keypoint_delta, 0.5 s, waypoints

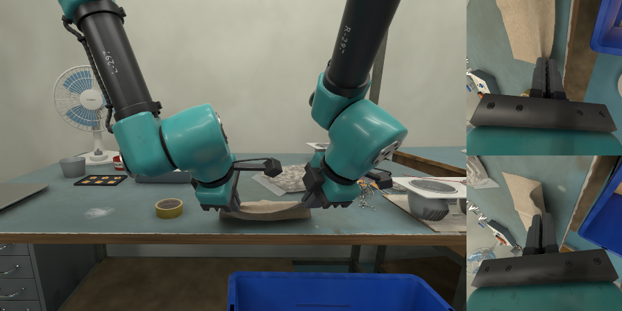R 169 210 472, -20 82 54, 18 57 -80, 2. L -6 210 456, 25 81 53, -20 58 -79, 3. Camera 277, 0 23 97, 100 -1 0

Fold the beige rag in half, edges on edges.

R497482545501524465500514470 L497480544499515462500517474
